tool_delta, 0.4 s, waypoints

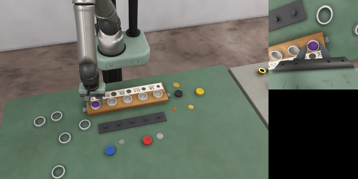R -182 872 642, 0 100 0, -100 0 -3, 48. Base. Camera 919, 0 77 64, 100 0 0

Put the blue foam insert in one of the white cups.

R543486474500500500508
